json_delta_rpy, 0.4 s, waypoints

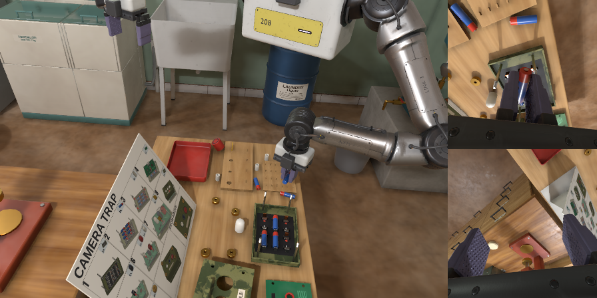R 409 -299 472, 0 0 -100, 0 100 0, 94. L 297 164 141, -1 0 -100, 4 100 0, 13. Base. Camera 1013 372 803, -67 -40 -63, -55 84 4

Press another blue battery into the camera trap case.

{"right": {"position": {"x": 0.1, "y": -0.2, "z": 0.1}}, "left": {"position": {"x": 60.5, "y": 40.2, "z": -39.4}, "rotation": {"roll": 0.1, "pitch": -0.5, "yaw": 27.1}, "grip": 0.10}, "base": {"forward": -0.2, "left": -0.1, "turn_left": 0.0}}
